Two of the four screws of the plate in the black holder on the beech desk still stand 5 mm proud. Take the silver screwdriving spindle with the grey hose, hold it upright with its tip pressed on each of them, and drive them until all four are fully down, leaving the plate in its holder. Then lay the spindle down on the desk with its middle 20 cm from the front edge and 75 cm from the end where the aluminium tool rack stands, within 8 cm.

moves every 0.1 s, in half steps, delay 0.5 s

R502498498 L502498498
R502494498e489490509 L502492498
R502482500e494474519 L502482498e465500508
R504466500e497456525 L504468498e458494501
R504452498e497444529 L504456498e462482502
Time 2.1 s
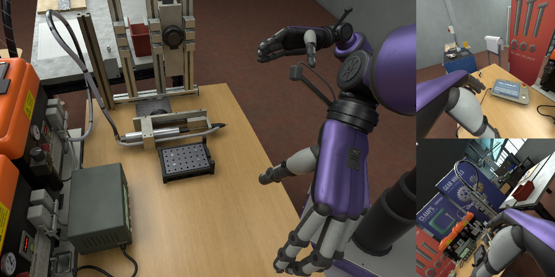C548 R585654495456509411410500545168t526482716i537682718m507683719r478684713l451681680e747721535 L545646320455589497493500600168t526518716i537318718m507317719r478316713l451319680e618509273

R504444498e491440529 L502446498e470476502
R502450502e491444523 L502450500e471472508
R502458500e494448515 L502458498e467470514
R502460498e493448513 L502460498e466468516
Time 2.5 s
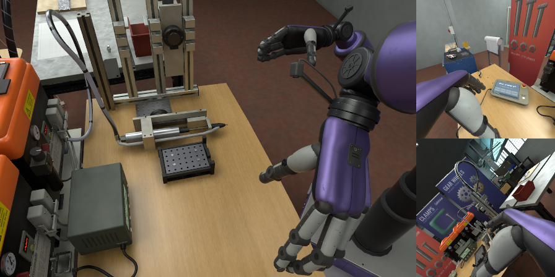C548 R584650495456508411410500544168t526482716i537682718m507683719r478684713l451681680e748717538 L545642320455589497493500600168t526518716i537318718m507317719r478316713l451319680e617508270

R502458498e493448511 L502458498e468468518
R504458500e493450511 L504458498e468466520
R504460500e493450509 L504460498e468466520
R502458500e491448511 L502456498e470466518
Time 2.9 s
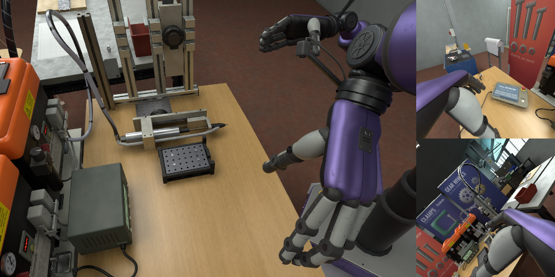C548 R585640495456509411410500544168t526482716i537682718m507683719r478684713l451681680e749705542 L545632320455589497493500600168t526518716i537318718m507317719r478316713l451319680e616502267

R502456498e491448513 L502456498e468466518
R502458498e491448513 L502458500e466468520
R502466500e495450513 L502466498e462468523
R502476500e499454510 L502476498e459474525
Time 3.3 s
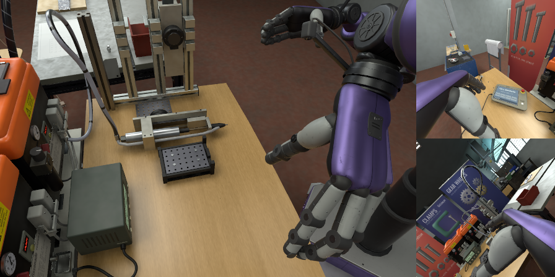C548 R585631495456509411410500544168t526482716i537682718m507683719r478684713l451681680e750694545 L545623320455589497493500600168t526518716i537318718m507317719r478316713l451319680e615495265

Re495472509 Le462490523
hold
hold
hold
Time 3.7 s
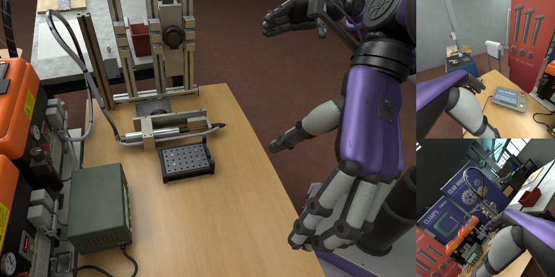C548 R584622495456509411410500544168t526482716i537682718m507683719r478684713l451681680e752684547 L545615320455589497493500600168t526518716i537318718m507317719r478316713l451319680e613488264

hold
hold
Li498500500m500511500r500503500
Li495500500m500545491r500534500l501514507
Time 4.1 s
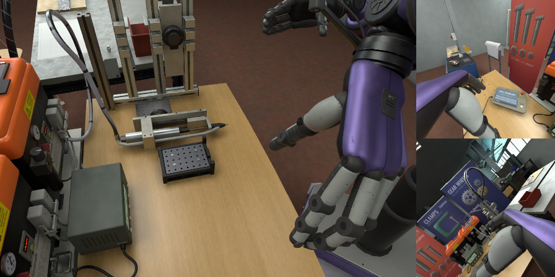C548 R584622494456509411410500544168t526482716i537682718m507683719r478684713l451681680e753681548 L545614320455589497494500600168t526518716i537318718m507317719r478316713l451319680e612487263

Li492500499m501587458r501589476l506562509
Li492500499m503585422r504603424l512604474
Lm504547434r504563411l511588423
Lm502513467r502518445l506539426
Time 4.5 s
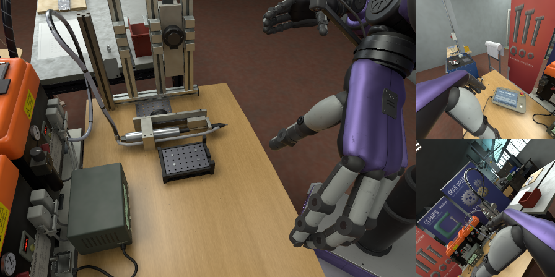C548 R584621495456509411410500545168t526482716i537682718m507683719r478684713l451681680e753680548 L545614320455589497494500600168t526518716i536318718m507320719r478317713l451319680e612487263

Lm501503488r501501485l500503461
Lm500501492r501500496l500496489
Lr501500496l501498494
L502498498502498500500t500494501i500514502r500499494l501499496
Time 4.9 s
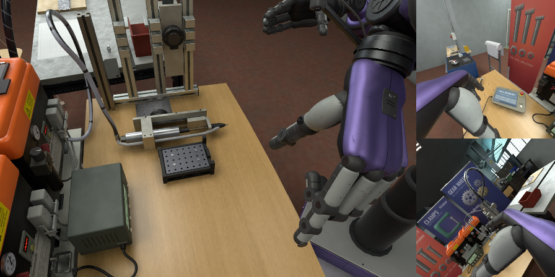C548 R584621495456509411410500545168t526482716i537682718m507683719r478684713l451681680e753680548 L545614320455589497493500600123t526519716i527318717m510421644r482430638l463430648e612487263

L502498498506496499500t500488501i500519502e469518508
L498502498512490501500t500487501i500516501l500500499e463532490
L496506498518484500500t500487500i500512500
R502498498 L494508499524480497500t500487500i500512500
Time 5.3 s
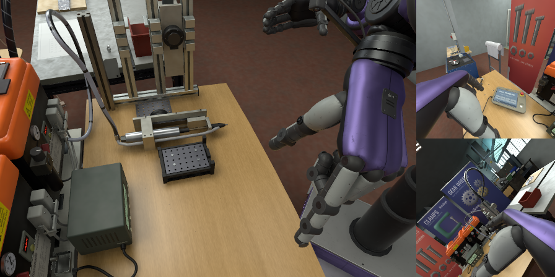C548 R584621494456509411410500545168t526482716i537682718m507683719r478684713l451681680e753680548 L545614320455589497493500600122t526519716i526318717m510424631r483431620l463432607e612487263

L494508503526478497500t500488500i500512500
L494508503528476497500t500487500i500512500
L492512501528474497500t500488500i500512500
L490512501528476497500t500489500i500512500
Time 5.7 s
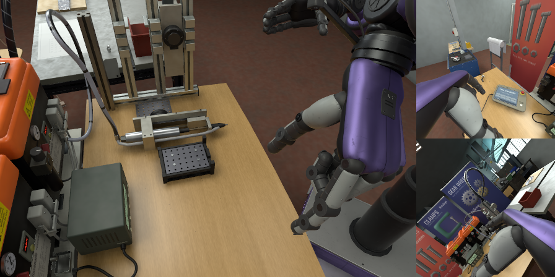C548 R584621494456509411410500545168t526482716i537682718m507683719r478684713l451681680e753680548 L544614320455589501486492599094t527503718i526340719m510424631r483430616l463432604e610492257

L492512501528476497500t500489500i500510500
L494512503528476497500t500489500i500505500
L492512503528476497500t500490500i500503500
L492512503528476497500t500497500i500507500m500500498r500499498l500500499
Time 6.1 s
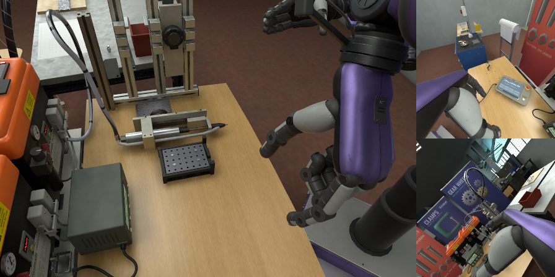C548 R585621495456509411410500545168t526482716i537682718m507683719r478684713l451681680e753680548 L542617322456589512467472590069t527486718i526357719m510424631r483430616l463432604e611501246

L492514503526476497500t500501500i500501500m500500499r500500499l501500500
L492514503526474497500t500497500i500504500
L493512505526474495500t500497500i500498500m500500501r500500501
L493512505526474495500
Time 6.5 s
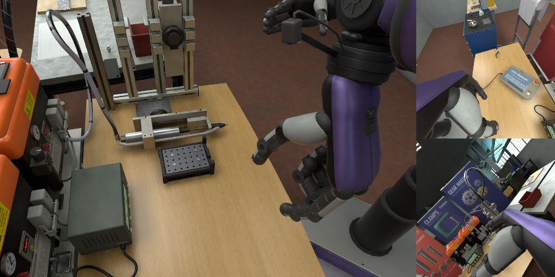C548 R585621495456509411410500544168t526482716i537682718m507683719r478684713l451681680e753680548 L540620325456587523450455575051t527472718i527366719m510424630r483430616l463432604e612514235

L493514505526476495500
L493514505526476495500e487538491
L491514507526474497500
L491514511526474495500
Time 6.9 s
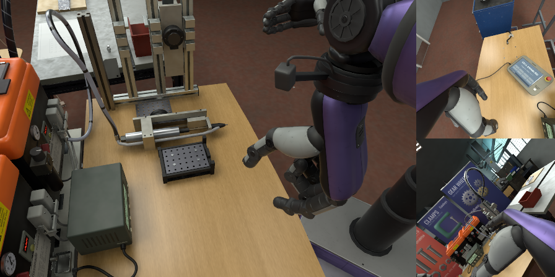C548 R585621495456509411410500544168t526482716i537682718m507683719r478684713l451681680e753680548 L537623327453583531436444553046t527469718i527370719m510424629r483430615l463432604e614527227

L492514515526476495500
L490514515526478495500
L490516517526478495500
L490516517526476495500
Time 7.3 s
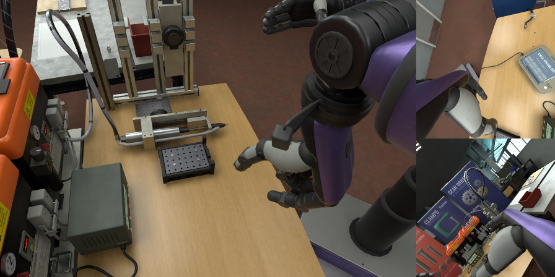C548 R584621494456509411410500544168t526482716i537682718m507683719r478684713l451681680e753680548 L534627331449577538426438526047t527469718i527368720m510424630r483430616l463432604e617536221

L488516520528476495500
L488516522528478495500
L488516522527478493500
L487516524528476495500
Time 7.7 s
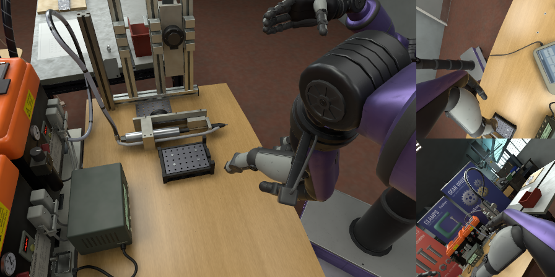C548 R584621495456509411410500544168t526482716i537682718m507683719r478684713l451681680e753680548 L530630335444572542420439498047t527469718i527368720m510424630r483430616l463432604e622537218

L487516526528476495500
L487516526526478495500
L487516526526478495500
L485518528528476495500
